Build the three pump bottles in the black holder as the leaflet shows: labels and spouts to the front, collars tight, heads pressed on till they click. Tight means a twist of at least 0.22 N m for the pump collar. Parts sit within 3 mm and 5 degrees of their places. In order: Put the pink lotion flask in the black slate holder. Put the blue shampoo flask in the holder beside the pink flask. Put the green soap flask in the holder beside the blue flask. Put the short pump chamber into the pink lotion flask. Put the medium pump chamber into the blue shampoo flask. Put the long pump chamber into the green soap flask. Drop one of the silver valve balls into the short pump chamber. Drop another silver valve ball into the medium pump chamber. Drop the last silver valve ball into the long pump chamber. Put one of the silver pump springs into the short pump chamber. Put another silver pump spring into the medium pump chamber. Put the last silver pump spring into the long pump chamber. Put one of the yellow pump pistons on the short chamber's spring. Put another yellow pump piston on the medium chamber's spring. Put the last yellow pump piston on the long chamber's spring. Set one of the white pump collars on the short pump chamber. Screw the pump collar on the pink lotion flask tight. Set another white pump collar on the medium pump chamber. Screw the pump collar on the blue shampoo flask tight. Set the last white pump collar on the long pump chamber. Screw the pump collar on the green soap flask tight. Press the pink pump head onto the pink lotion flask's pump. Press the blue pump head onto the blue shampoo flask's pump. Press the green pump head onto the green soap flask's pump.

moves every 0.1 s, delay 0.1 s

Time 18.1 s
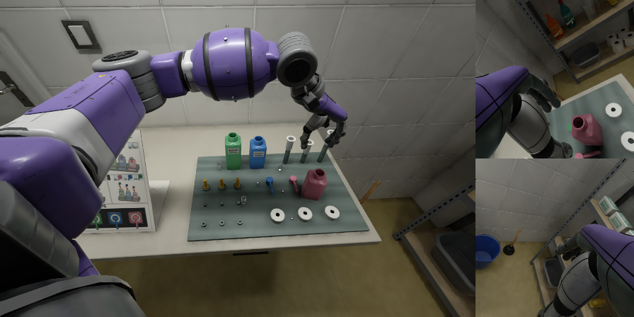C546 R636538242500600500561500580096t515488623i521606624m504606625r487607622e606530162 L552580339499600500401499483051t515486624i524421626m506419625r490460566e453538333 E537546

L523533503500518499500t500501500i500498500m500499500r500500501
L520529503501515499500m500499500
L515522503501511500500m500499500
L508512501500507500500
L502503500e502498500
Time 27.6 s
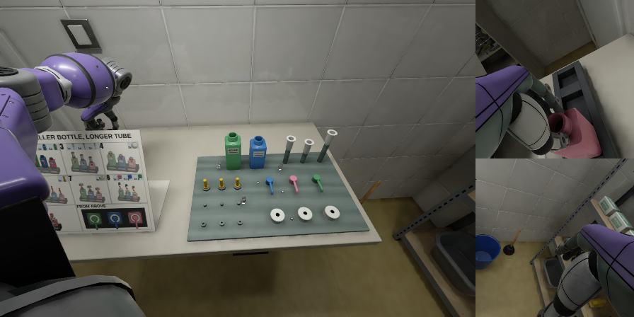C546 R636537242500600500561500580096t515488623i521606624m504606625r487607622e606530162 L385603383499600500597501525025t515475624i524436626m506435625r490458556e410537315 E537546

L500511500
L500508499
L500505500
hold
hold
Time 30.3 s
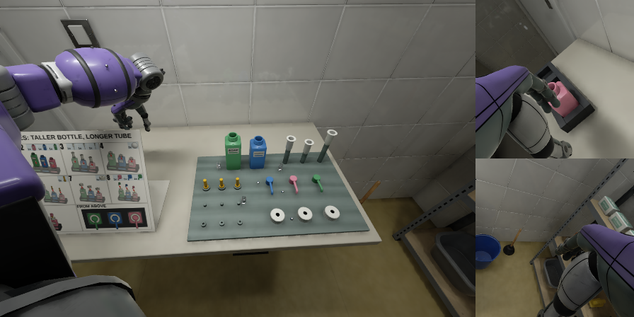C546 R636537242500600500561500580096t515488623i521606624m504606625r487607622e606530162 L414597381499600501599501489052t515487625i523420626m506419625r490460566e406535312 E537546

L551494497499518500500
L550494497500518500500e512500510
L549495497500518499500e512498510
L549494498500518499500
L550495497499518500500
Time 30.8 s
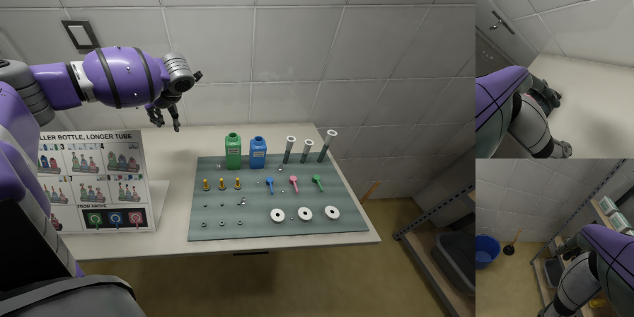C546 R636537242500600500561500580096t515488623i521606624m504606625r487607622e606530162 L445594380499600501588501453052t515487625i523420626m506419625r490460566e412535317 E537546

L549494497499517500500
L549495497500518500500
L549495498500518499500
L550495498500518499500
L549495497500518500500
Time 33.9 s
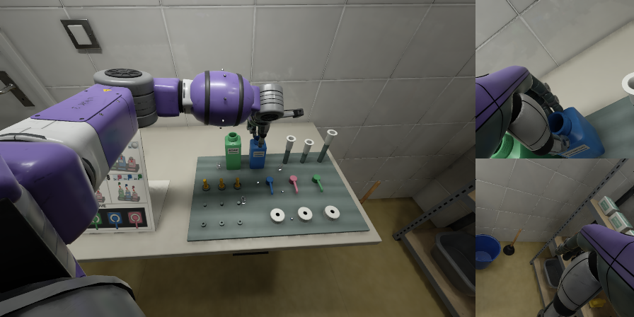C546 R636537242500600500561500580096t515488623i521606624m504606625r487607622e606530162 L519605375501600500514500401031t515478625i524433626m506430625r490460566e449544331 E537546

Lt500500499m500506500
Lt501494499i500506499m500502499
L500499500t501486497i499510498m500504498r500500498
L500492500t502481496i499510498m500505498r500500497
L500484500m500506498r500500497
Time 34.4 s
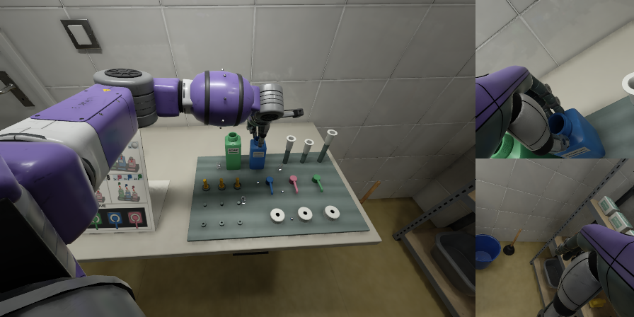C546 R636537242500600500561500580096t515488623i521606624m504606625r487607622e606530162 L519605375501600500515500401027t514477625i524436626m506434625r490460566e449544331 E537546

L500482500i498510497r500500497
L500485500t503482496i498511497m499507497r500500497
L500491500t503480495i498512497m499508497r500500497
Lt503478494i498513496m499509496r500500497
Lr500499497
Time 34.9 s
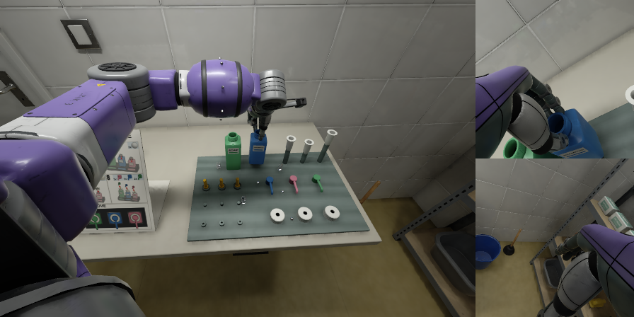C546 R636537242500600500561500580096t515488623i521606624m504606625r487607622e606530162 L519597375501600500515500401025t514476625i525436626m506434625r490460560e448542332 E537546

Lr500499497
L500498500
L500488500
L500476500r500499499
L500465500e499483501
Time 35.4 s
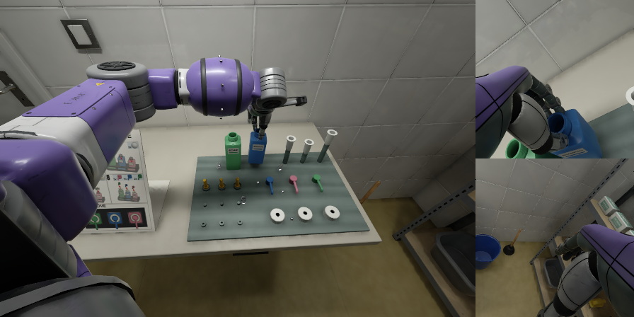C546 R636537242500600500561500580096t515488623i521606624m504606625r487607622e606530162 L519597375500600500514500401025t514475625i525436626m506435625r490459557e448541332 E537546

L500459500e500480501
L500456500e501481501
L500457500e502483501
L500456500e504483501
L500457500t504478493i497514495r500499500e503483500
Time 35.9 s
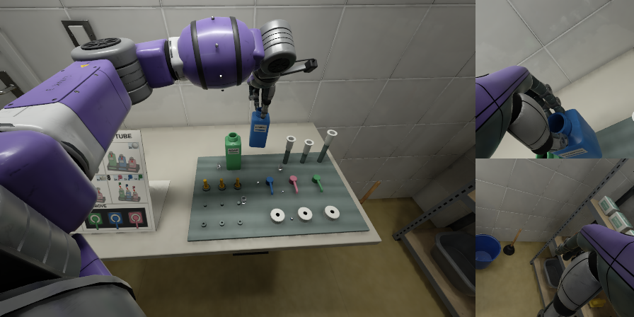C546 R636538242500600500561500580096t515488623i521606624m504606625r487607622e606530162 L519574375501600500515500401025t514475625i525436626m506435625r490458556e448532332 E537546

L501465500e504485500
L501474500
L500486500
hold
hold
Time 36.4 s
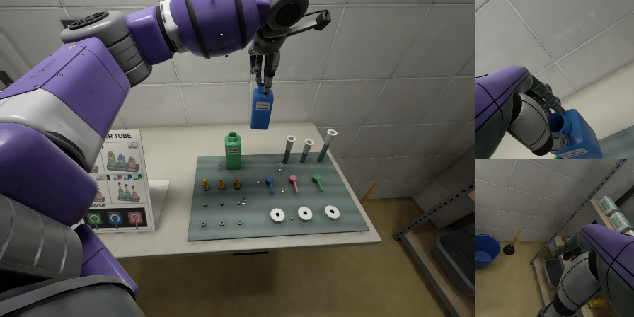C546 R636537242500600500561500580096t515488623i521606624m504606625r487607622e606530162 L519557375501600500515500401025t514475624i525436626m506435625r490457556e450525332 E537546

hold
hold
B499502500
B496507500
B491514500
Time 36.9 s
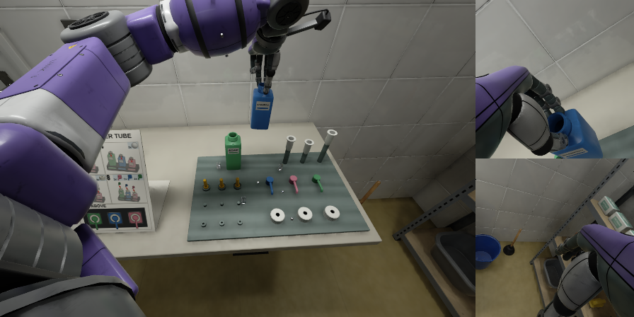C546 R636537242500600500561500580096t515488623i521606624m504606625r487607622e606530162 L519557375501600500515500401025t514475624i525436626m506435625r490457556e450525332 E537546

B486521501
B483527501
B481531501
B480532501
B479532501
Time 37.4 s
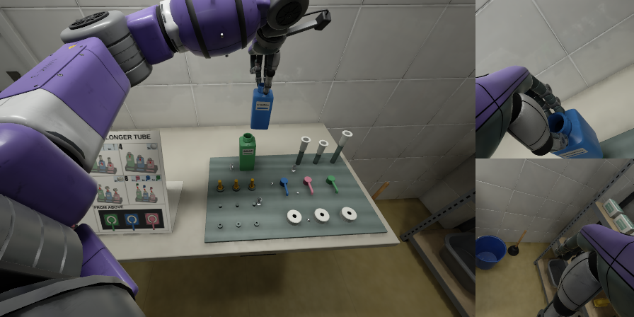C546 R636537242500600500560500580096t515488623i521606624m504606625r487607622e606530162 L519557375501600500515500401025t514475624i525436626m506435625r490457556e450525332 E537546

B481529500
B484525500
B488519501
B492512501
Lt504478494i497515495m501507498
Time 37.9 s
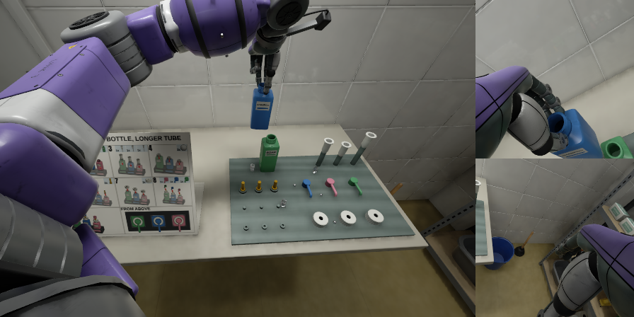C546 R636537242500600500561500580096t515488623i521606624m504606625r487607622e607530162 L519557375501600500514500401025t514475624i525436626m506435625r490457556e451525332 E537546

hold
hold
hold
hold
hold
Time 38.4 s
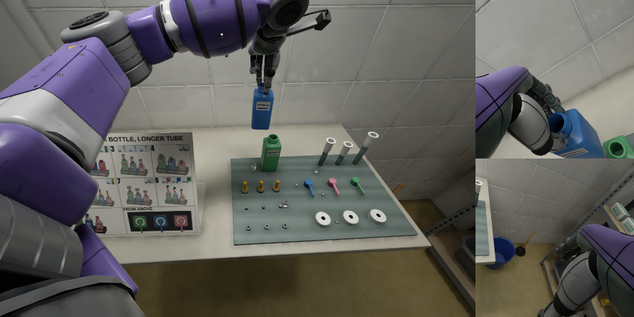C546 R636537242500600500561500580096t515488623i521606624m504606625r487607622e606530162 L519557375500600500514500401025t514475624i525436626m507434625r490457556e450525332 E537546

hold
hold
L485494501
L468489501
L455494502500499499500
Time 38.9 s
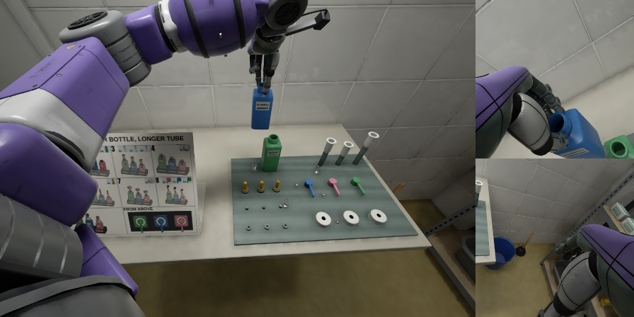C546 R636537242500600500561500580096t515488623i521606624m504606625r487607622e606530162 L516557375500600500514500401025t515475624i525436626m507434625r490457556e448525332 E537546

L450504502
L448510502500499500500
L446511502500499500500
L446509502
L447508502500499499500t505478494
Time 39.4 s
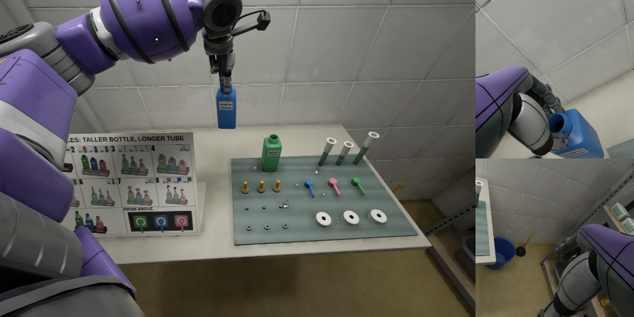C546 R636537242500600500560500580096t515488623i521606624m504606625r487607622e606530162 L492558376501600501516501401025t514475624i525436626m507434625r490457556e424528324 E537546

L447507502
L446506502500499500500
L446505502500499500500
L445505502
L445505502500499499500
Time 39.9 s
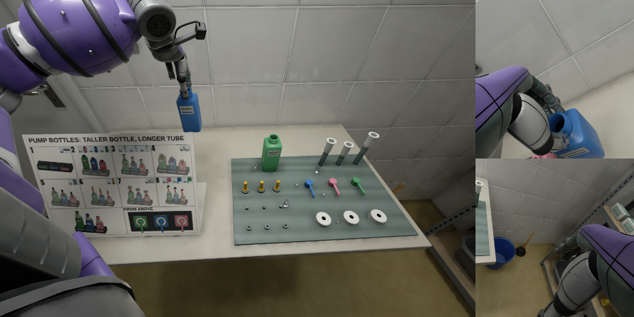C546 R636537242500600500560500580096t515488623i521606624m504606625r487607622e606530162 L460562377502600501517501402025t516476624i525436626m507435625r490457556e403530309 E537546

L446505502500499499500e476502469
L446505502501498500500e481505472
L447506502
L447510502500499500500
L449514502500499499500
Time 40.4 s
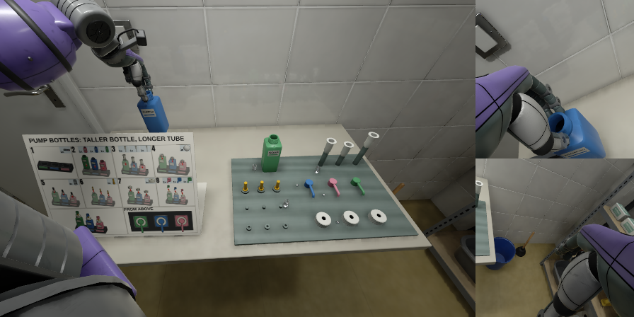C546 R636537242500600500560500580096t515488623i521606624m504606625r487607622e606530162 L430565379503600502520501402025t516476624i525436626m507435625r490457556e391531292 E537546

L453522502
L456531502501499500500
L463539502e495504487
L472542501e498505495
L478540501e499504497
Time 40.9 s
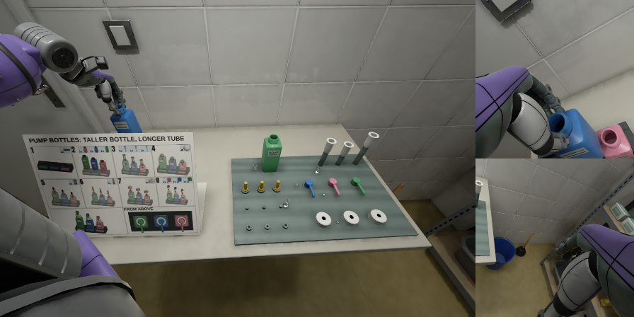C546 R636537242500600500561500580096t515488623i521606624m504606625r487607622e606530162 L406579380504600502521501402025t516476624i525436626m507435625r490457556e386532283 E537546

L485530500
L491517500
hold
hold
hold
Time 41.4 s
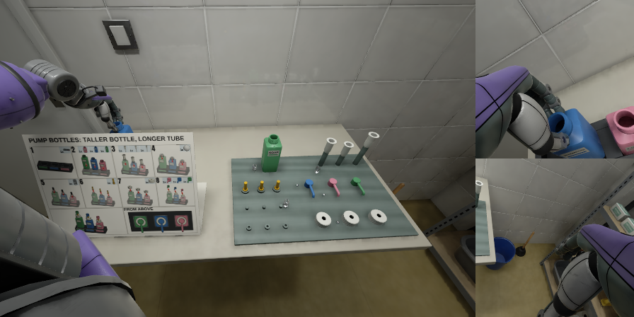C546 R636537242500600500561500580096t515488623i521606624m504606625r487607622e606530162 L398593380504600502521501402025t516476624i525436626m507435625r490457556e386533282 E537546

hold
L500505499
L499510499
L500513499t502478494i496515495
L500514500
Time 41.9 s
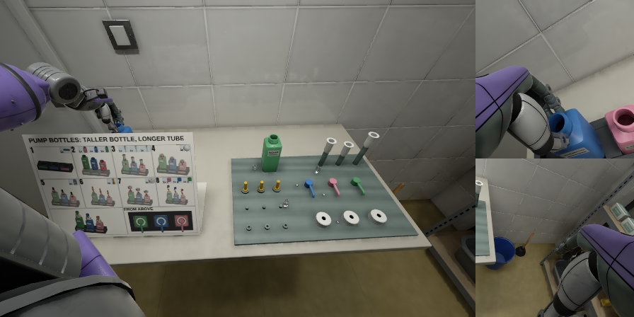C546 R636537242500600500561500580096t515488623i521606624m504606625r487607622e606530162 L398594380504600502521502402025t516476624i525436626m507435625r490457556e386533282 E537546

L500514500
L500513500
L500511500
L500509500
hold
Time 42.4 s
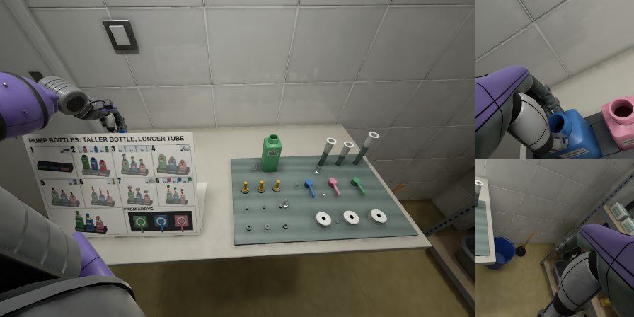C546 R636537242500600500561500580096t515488623i521606624m504606625r487607622e606530162 L398602380504600502521501402025t515476624i523436626m507435625r490457556e387533284 E537546

L500501500
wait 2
Lt501488498i499508498m500504499
L500499500t500501500i500501500m500501500
L500498500i500499500m500499500
L500497500t500501500i499498500m500498500
L500493500t500501500i499498500m500497500
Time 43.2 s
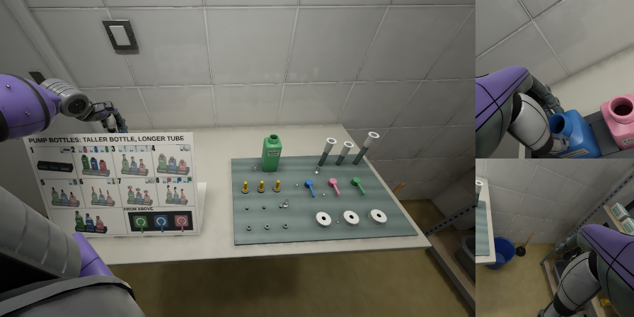C546 R636537242500600500561500580096t515488623i521606624m504606625r487607622e606530162 L398603380504600502521502402029t515478625i524435626m507434625r490457556e387533284 E537546

L500490499t500502500i500497500m500497500
L500492499t500507499i500490499m500492499r500502504
Lt500508500i501488499m500490500r500501505
Lt500505500r500501505
Lt500501500r500501505
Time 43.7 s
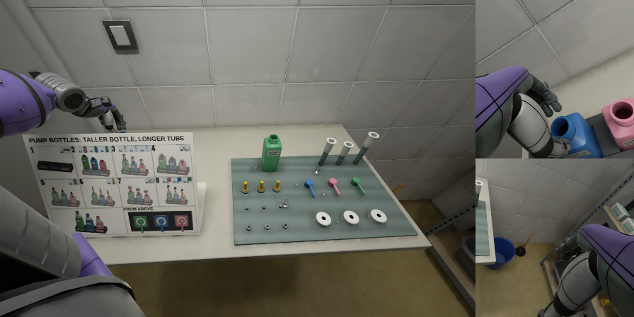C546 R636537242500600500561500580096t515488623i521606624m504606625r487607622e606530162 L398600380504600502521502402044t515484624i523425626m507425625r490458559e386533283 E537546

L502499500i500499500r500501504
L513493500r500501504
L527487499500500501500t500501500i500499500m500498500e500502500
L541488497e502503505
L550494497i500499500e505501512
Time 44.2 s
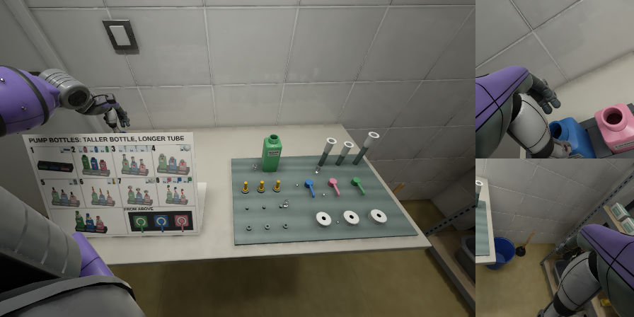C546 R636537242500600500560500580096t515488623i521606624m504606625r487607622e606530162 L404597379504600502521502402049t515486624i524421625m507421625r490460566e387533284 E537546

L554499497499499500500e508500518
L554498497e510500521
L556498496e513500525
L555496496499500501500e515500527
L554495497
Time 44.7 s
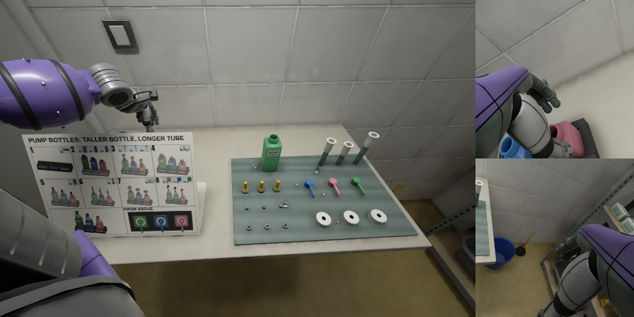C546 R636537242500600500561500580096t515488623i521606624m504606625r487607622e606530162 L433595377503600502522501402051t515486624i524420625m507420625r490460566e391533293 E537546

L555495497
L554495497
L554495496500499500500
L554495496
L554495496499500501500
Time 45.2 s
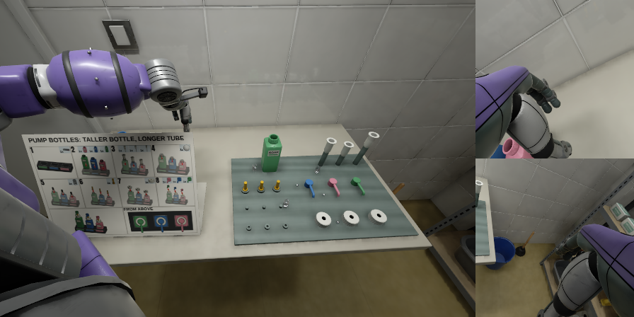C546 R636537242500600500561500580096t515488623i521606624m504606625r487607622e606530162 L462592375502600502523501403051t515486624i524420625m507420625r490460566e403533310 E537546

L554494497499500501500e541496531
L553495497e543494528
L553494497
L553495497499499500500
L554494496
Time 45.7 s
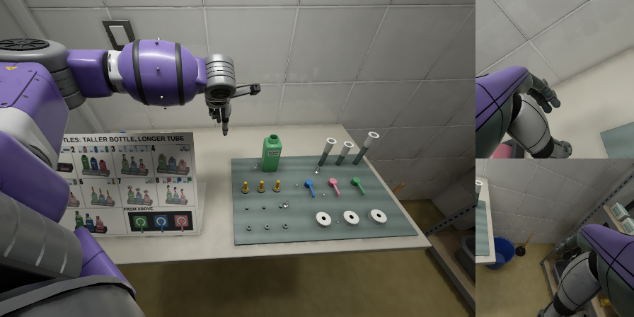C546 R636537242500600500561500580096t515488623i521606624m504606625r487607622e606530162 L489589374501600501523501403051t515486624i524420625m507420625r490460566e425531325 E537546

L554495496
L553495497500500501500e551496511
L552495497e552495508
L545495497
L535496497
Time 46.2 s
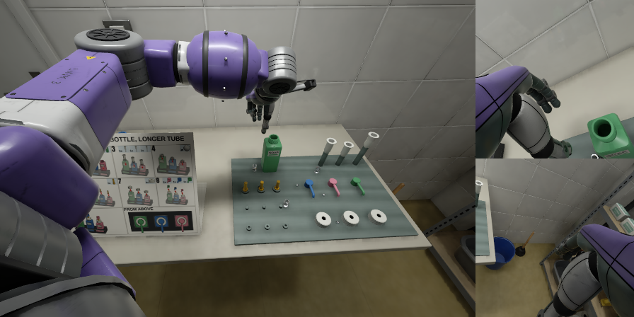C546 R636537242500600500561500580096t515488623i521606624m504606625r487607622e606530162 L521586372500600500525500403051t515486624i524420625m507420625r490460566e453530333 E537546

L519496499
hold
hold
hold
hold
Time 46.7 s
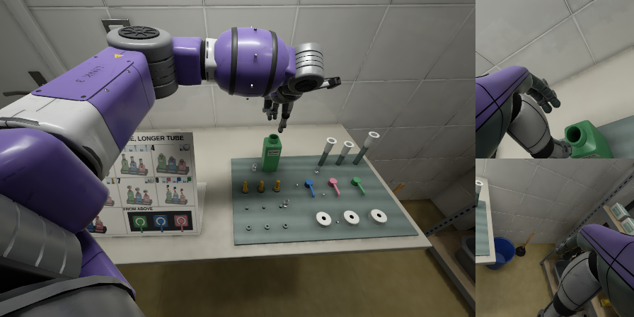C546 R635537242500600500561500580096t515488623i521606624m504606625r487607622e606530162 L531585371500600500525500403051t515486624i524420625m507420625r490460566e462529333 E537546

L500510500
L500520500
L500525500
L500523500
L500519500
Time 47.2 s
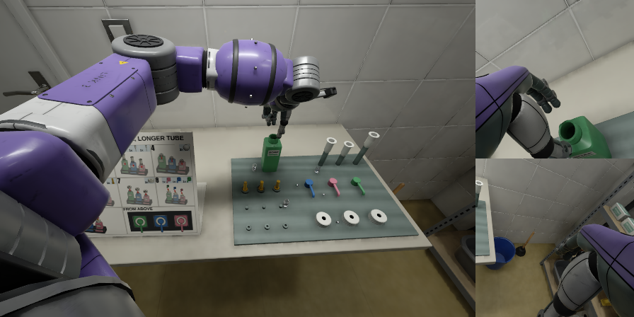C546 R635537242500600500561500580096t515488623i521606624m504606625r487607622e606530162 L530591371500600500525500403051t515486624i524420625m507420625r490460566e463533333 E537546

L500514500t500497500i500503500m500503500
L500512499t500495500i500505500m500505500e502502499
L500508500t500495500i500505500m500505500
L500504500t500495500i500505500m500505500
L500503500t500496500i500505500m500505500
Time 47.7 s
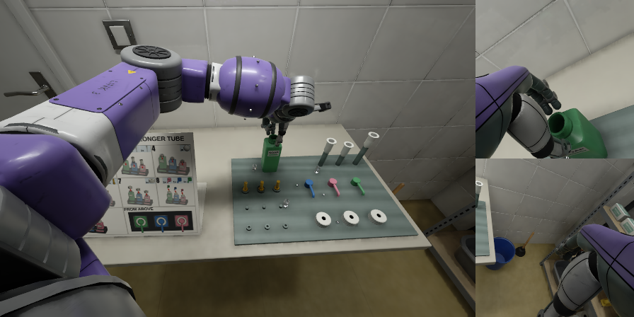C546 R636537242500600500560500580096t515488623i521606624m504606625r487607622e606530162 L531600371500600500524500403043t515482624i524424625m507424625r490460566e464536333 E537546

Lt500496500i500505500m500505500
Lt500496500i500505500m500505500
Lt500496500i500505500m500505500
Lt500496500i500505500m500505500
Lt500500499i500505500m500501500
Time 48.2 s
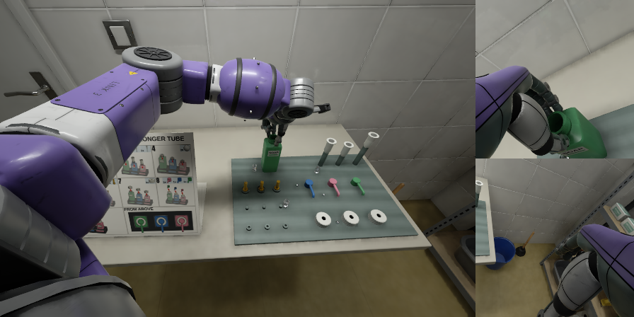C546 R636537242500600500561500580096t515488623i521606624m504606625r487607622e606530162 L531600371500600500524500403030t515477625i524432626m507432626r490460566e464537333 E537546

Lt500495499i500502499m500502499
L500499500t501487497i499504498m499505497r500500498
L500492500t502480496i499507498m499508497r500500497
L500484500i499508498r500500497
L500482500i499509498m500509498r500500497
